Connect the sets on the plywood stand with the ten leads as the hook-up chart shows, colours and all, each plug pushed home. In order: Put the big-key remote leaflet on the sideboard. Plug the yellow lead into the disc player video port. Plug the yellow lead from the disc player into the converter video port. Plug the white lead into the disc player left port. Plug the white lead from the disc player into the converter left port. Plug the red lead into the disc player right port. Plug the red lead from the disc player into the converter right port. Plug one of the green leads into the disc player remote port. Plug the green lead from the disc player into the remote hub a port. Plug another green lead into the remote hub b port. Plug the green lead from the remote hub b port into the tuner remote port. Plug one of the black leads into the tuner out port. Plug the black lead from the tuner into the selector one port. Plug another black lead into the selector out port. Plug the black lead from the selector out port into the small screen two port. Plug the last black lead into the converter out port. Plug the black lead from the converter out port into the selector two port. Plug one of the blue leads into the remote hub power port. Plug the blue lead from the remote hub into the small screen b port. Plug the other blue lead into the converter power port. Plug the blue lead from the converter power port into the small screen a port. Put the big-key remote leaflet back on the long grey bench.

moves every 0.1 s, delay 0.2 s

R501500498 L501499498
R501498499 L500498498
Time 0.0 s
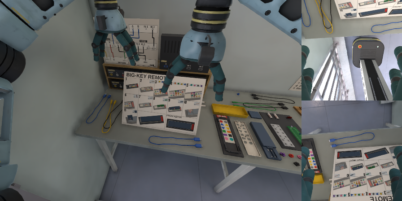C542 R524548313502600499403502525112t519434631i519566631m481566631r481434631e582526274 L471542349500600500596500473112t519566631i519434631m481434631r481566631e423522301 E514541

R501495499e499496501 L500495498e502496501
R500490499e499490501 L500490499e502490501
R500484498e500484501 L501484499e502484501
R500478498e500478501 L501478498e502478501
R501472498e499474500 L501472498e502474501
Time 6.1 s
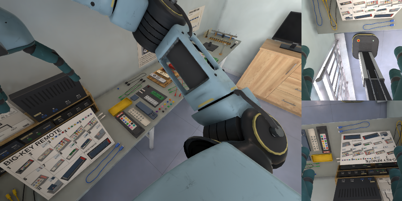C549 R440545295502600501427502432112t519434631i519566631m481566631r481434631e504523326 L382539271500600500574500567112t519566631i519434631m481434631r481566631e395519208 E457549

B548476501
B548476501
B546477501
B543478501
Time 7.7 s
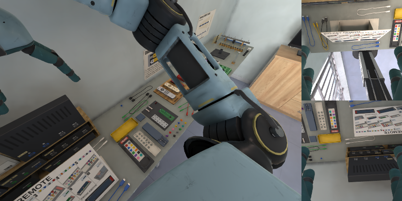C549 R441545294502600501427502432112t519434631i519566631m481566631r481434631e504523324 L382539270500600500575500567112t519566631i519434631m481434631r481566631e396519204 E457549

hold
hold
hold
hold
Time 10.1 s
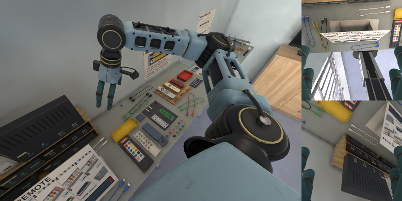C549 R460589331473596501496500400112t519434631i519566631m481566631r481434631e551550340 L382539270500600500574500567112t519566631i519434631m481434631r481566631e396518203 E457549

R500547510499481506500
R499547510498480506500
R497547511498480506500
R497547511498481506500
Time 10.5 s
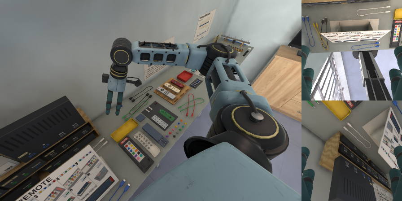C549 R460603335468595494515499401112t519434631i519566631m481566631r481434631e554556339 L382540270500600500574500567112t519566631i519434631m481434631r481566631e395519202 E457549

R497548511498481506500
R498550511499481505500
R499551510499481505500
R498551509499481506500e484520500
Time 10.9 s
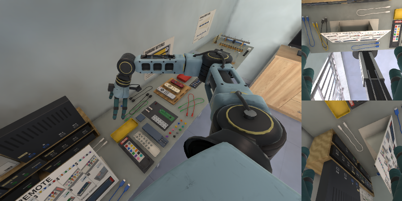C549 R459618338465592484536498407112t519434631i519566631m481566631r481434631e554562338 L382540270500600500574500567112t519566631i519434631m481434631r481566631e395519202 E457549

R496552507498481506500e480521499
R495552507498480506500
R495550507499481506500
R496544505499484505500
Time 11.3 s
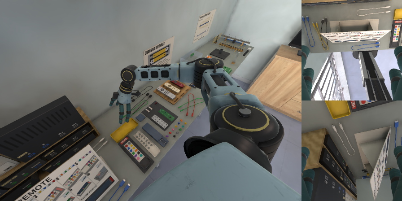C549 R459634342464590474556499417112t519434631i519566631m481566631r481434631e550567338 L382540270500600500574500567112t519566631i519434631m481434631r481566631e396519203 E457549

R496535503500487504500
R498522500
R499511499500496501500
hold
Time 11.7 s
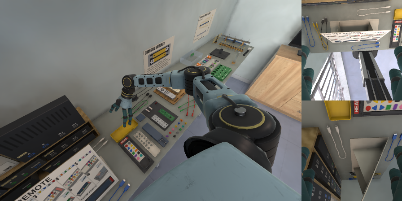C549 R457650344465587465572501431112t519434631i519566631m481566631r481434631e541576336 L382539270500600500574500567112t519566631i519434631m481434631r481566631e396519202 E457549

hold
hold
hold
hold
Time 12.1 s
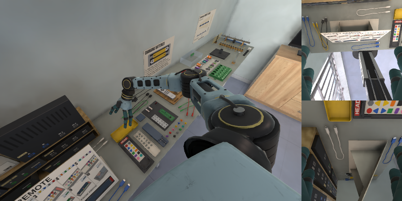C549 R457652344466587464573501432112t519434631i519566631m481566631r481434631e540576336 L382539270500600500574500567112t519566631i519434631m481434631r481566631e396519203 E457549

hold
R501499498
R501498498
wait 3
E502500
E517502
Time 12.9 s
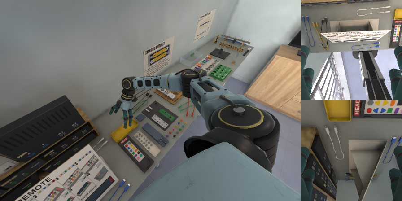C549 R457651344466587464573501432112t519434631i519566631m481566631r481434631e541576336 L382539270500600500574500567112t519566631i519434631m481434631r481566631e396519203 E457549

E544505
E578508
E608511
E628513
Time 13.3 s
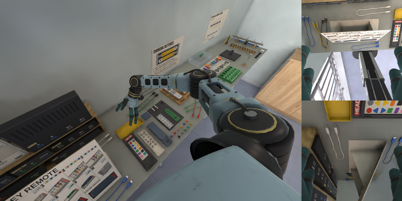C549 R470651348462587468566501425112t519434631i519566631m481566631r481434631e552576331 L387539282500600500581500558112t519566631i519434631m481434631r481566631e394519214 E463549

E636513
E630513
E610511
E579508
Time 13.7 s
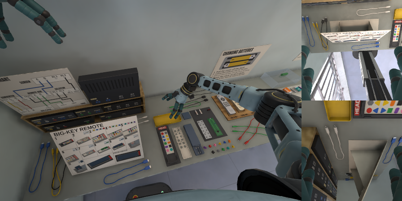C553 R536650347451587493517501401112t519434631i519566631m481566631r481434631e598575290 L432538334500600500600500508112t519566631i519434631m481434631r481566631e402517272 E494552

hold
hold
hold
hold
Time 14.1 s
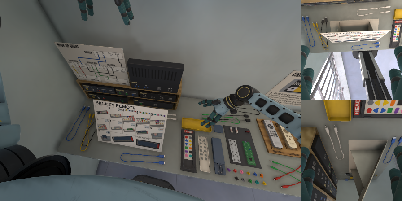C554 R573649329451587509483501401112t519434631i519566631m481566631r481434631e612574255 L470537352500600500597500474112t519566631i519434631m481434631r481566631e422517303 E514554

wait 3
L499506498500497501500t500499500i500501500m500501500r500499500
L499513497499493501500t500498500i500502500m500502500r500498500e499498498
L500523497498488503500t500495502i500508503m500508503r500492503e498496496
L500530497498484503500t500496500i500504500m500504500r500496500e498498497
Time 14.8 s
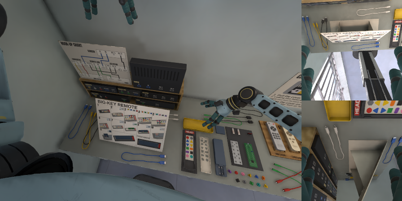C555 R574649328451587510482501402112t519434631i519566631m481566631r481434631e613574254 L471538352500600500597500474112t519566631i519434631m481434631r481566631e422517304 E514554

L501535496498481504500t500494502i500510503m500510503r500490503e497502500
L502538495497480504500t500498499i500501499m500501499r500499499
L503539495497480504500t500498501i500504501m500504501r500496501
L503540495497480504500t500490501i500515502m500515502r500485502
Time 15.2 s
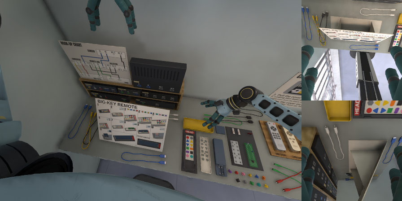C555 R574649328451587510482501402112t519434631i519566631m481566631r481434631e613574254 L472547351496600497600504492102t519560632i519442633m481442633r481558633e420516303 E514554

L503540496497479505500t500498499i500500498m500500498r500499498
L502539495497479505500i500498497m500498497
L501539495497479504500t500502498i500495497m500495497r500505497
L500539493498480504500t500495501i500506501m500506501r500494501
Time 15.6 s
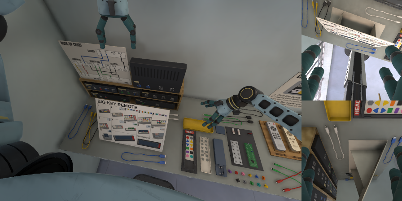C555 R574649328451587510482501402112t519434631i519566631m481566631r481434631e613574254 L473561351492599492598509515090t519554632i519448633m481448633r481552633e420520305 E514554

L500540493498480504500t500497500i500502500m500502500r500498500
L500541493497480505500t500494501i500510501m500510501r500490501
L501541494497479504500t500498499i500501499m500501499r500499499e505511507
L501542495497479504500t500494500i500509500m500509500r500491500e506511507
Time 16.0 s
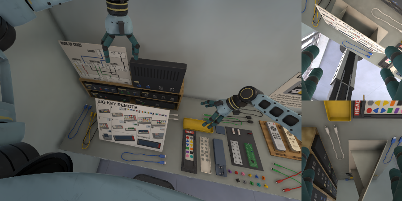C555 R574649328451587510482501402112t519434631i519566631m481566631r481434631e613574254 L474572349490599488593514534088t519553632i519448632m481448632r481552632e419523306 E514554

L501541496497479504500t500499499i500499499m500499499r500501499
L501541497497480505500t500495500i500509500m500509500r500492500
L500540497498480505500t500499499i500499499m500499499r500501499
L499540496498480505500t500495500i500507500m500507500r500493500
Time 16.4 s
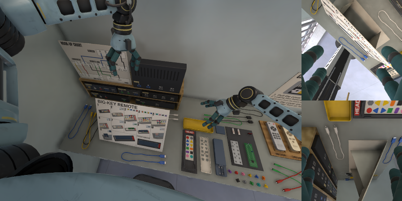C555 R574649328451587510482501402112t519434631i519566631m481566631r481434631e613574254 L474585349488598481582520553078t519548632i519454632m481454632r481546632e421527308 E514554

L499540496498480504500t500500499i500499500m500499500r500501500
L500540496497480504500t500499500
L502540497497479504500t500496500i500505500m500505500r500495500
L503540496498479504500t500499500i500499499m500499499r500501499
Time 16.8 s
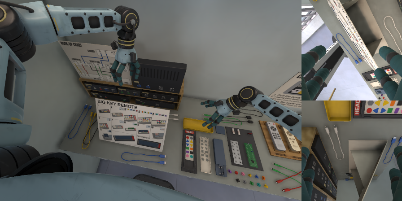C555 R574649328451587510482501402112t519434631i519566631m481566631r481434631e613574254 L474600348488596475565527571072t519545631i519457632m481457632r481543632e423533311 E514554

L502540495498479505500t500494500i500508499m500508499r500492499
L502539494498480504500t500496500i500502499m500502499r500498499
L501539494498480504500t500493500i500509500m500509500r500491500
L500538495498480504500t500499500i500501500m500501500r500499500
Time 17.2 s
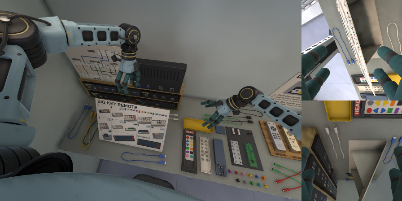C555 R574649328451587510482501402112t519434631i519566631m481566631r481434631e613574254 L475612348489595470548532582067t519542631i519459631m481459631r481541631e425538313 E514554

L499533497498483504500t500499500e511516504
L500526497498486503500t500501500
L500516498499491502500
L500508498i500499500m500499500
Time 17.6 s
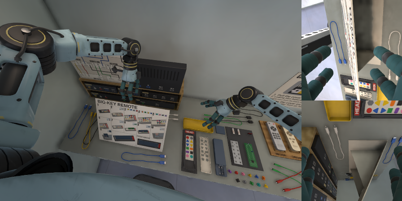C555 R574649328451587510482501402112t519434631i519566631m481566631r481434631e613574254 L475624347492593465527536589058t519538631i519464631m481464631r481537631e428544314 E514554

hold
hold
hold
hold
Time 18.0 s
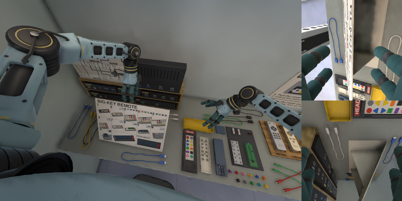C555 R574648328451587510482501402112t519434631i519566631m481566631r481434631e613574254 L475628347493593463520538590059t519538631i519463631m481463631r481537631e429545315 E514554

hold
hold
L499499498
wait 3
L499504496t500499500i500501500m500501500r500499500
L498510494t500495500i500508500m500508500r500492500
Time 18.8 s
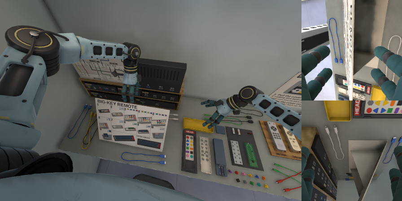C555 R574648328451587510483501402112t519434631i519566631m481566631r481434631e613574254 L475628347493593463520538591059t519538631i519462631m481462631r481537631e429545315 E514554

L498518491i500504500m500504500r500496500
L497525489t500492499i500511499m500511499r500489499
L498530488t500496500i500504500m500503500r500497500
L499531487t500494500i500510499m500510499r500490499
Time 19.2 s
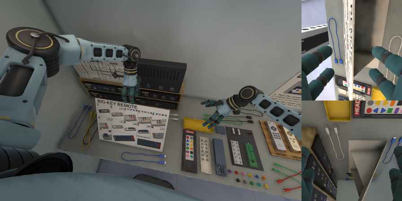C555 R574648328451587510482501402112t519434631i519566631m481566631r481434631e613574254 L475630345493593463520538591051t519534631i519467631m481467631r481533631e429546315 E514554

L500527489t500487497i500519495m500519495r500481495
L500521491501500499500t500497500i500504500m500504500r500496500
L499514494t500502501i500494501m500495501r500505501
Lt500506502
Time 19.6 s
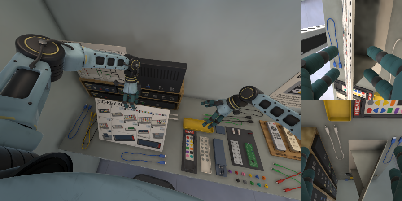C555 R574648328451587510482501402112t519434631i519566631m481566631r481434631e613574254 L475640342493593463520538590032t519526630i519477630m481477630r481523630e429550315 E514554

hold
Li500497501
hold
hold
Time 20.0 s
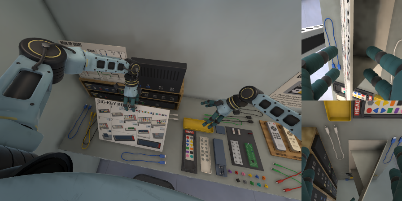C555 R574648328451587510482501402112t519434631i519566631m481566631r481434631e613574254 L475644341493593464520537591039t519528631i519473631m481473631r481526631e429552315 E514554

Lt500495500i500505500m500504500r500496500
hold
Lt500495500i500505500
Lt500495500i500505500m500504501r500496501
Lt500495500i500505500m500504501r500496501
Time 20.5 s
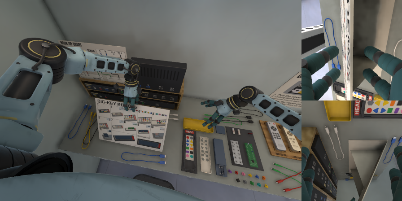C555 R574648328451587510482501402112t519434631i519566631m481566631r481434631e613574254 L475644341493593464520537591031t519523631i519476631m481476631r481524631e429552315 E514554

Lt500495500i500505500m500504500r500496500
Lt500495500i500505500m500505500r500495500
Lt500495500i500505500m500506500r500494500
Lt500495500i500505500
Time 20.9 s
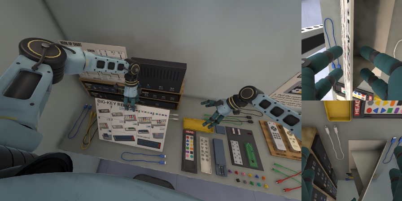C555 R574648328451587510482501402112t519434631i519566631m481566631r481434631e613574254 L475644341493593464520537591021t519518631i519481631m481480631r481520631e429552315 E514554

Lt500495500i500505500m500505500r500495500
Lt500495500i500505500m500506500r500494500
Lt500495500i500505500m500506500
Lt500495500i500505500m500506500r500495500
